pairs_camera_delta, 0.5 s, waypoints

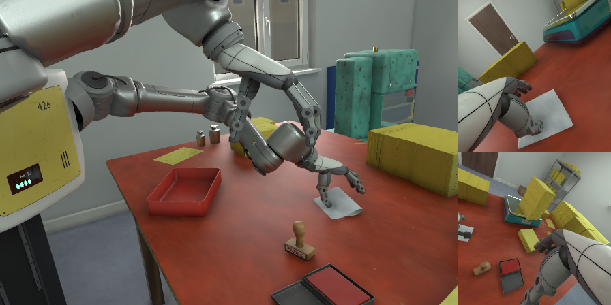R 69 -29 534, 7 94 33, 95 3 -30, 104, tips 9 -10 133, 25 112 135, 7 113 135, -11 113 131. L 287 130 897, 19 92 35, -93 28 -24, 85, tips 16 -32 134, 27 -132 125, 6 -136 130, -15 -133 124. Camera 458, -8 -94 -33

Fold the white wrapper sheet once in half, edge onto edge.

R: position x=+0 y=+0 z=+0 rotation rx=+0.0 ry=+0.0 rz=-0.1 | L: position x=-1 y=-1 z=+0 rotation rx=+4.1 ry=+3.1 rz=-10.7 grip=+3 thumb thumb_x=+0 thumb_y=+0 thumb_z=+0 index index_x=+0 index_y=-3 index_z=-2 middle middle_x=+0 middle_y=-5 middle_z=-2 ring ring_x=+0 ring_y=-3 ring_z=-1
